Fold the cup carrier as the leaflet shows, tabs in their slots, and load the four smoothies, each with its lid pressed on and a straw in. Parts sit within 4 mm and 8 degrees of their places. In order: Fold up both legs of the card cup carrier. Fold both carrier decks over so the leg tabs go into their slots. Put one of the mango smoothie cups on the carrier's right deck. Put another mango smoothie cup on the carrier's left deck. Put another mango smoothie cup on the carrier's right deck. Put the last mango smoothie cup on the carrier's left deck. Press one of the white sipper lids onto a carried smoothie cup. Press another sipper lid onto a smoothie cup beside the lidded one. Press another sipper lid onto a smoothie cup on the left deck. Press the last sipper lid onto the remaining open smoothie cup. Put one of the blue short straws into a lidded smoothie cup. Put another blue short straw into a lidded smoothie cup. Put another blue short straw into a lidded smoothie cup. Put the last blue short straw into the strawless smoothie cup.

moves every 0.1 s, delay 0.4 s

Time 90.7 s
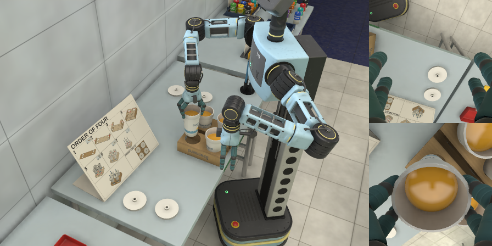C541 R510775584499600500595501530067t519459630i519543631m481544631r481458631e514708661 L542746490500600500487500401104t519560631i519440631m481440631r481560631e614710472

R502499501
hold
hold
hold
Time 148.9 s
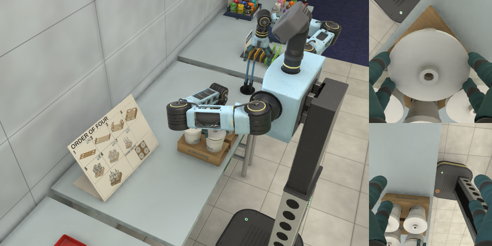C541 R594746656500600500593500463105t518440631i519560631m481560631r481440631e668702642 L537789568500600500405500468087t519550631i519446631m481446631r481550631e497714506

L500508499i501539497m501538497r501464496
L500509499i501538497m501538497r501464496
Li502538497m502538497r502465496
L500507499
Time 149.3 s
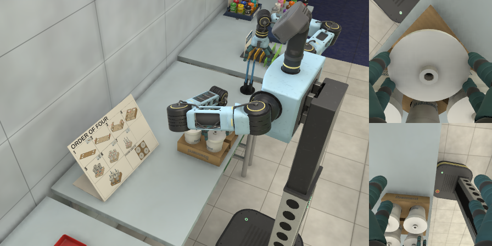C541 R594746656500600500593500463105t518440631i519560631m481560631r481440631e668702642 L537792568500600500405500468087t519550631i519446631m481446631r481550631e498716506

L500501499
L500496498
L499495498
L498496498
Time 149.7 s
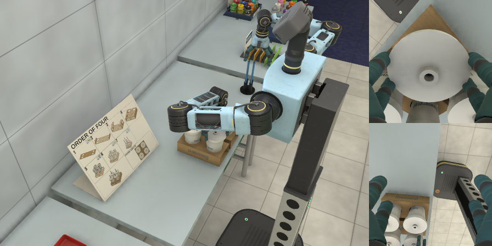C541 R594746656500600500593500463105t518440631i519560631m481560631r481440631e668702642 L537793568500600500405500468087t519550631i519446631m481446631r481550631e498716506

hold
L499498498
L500501498
L500502499
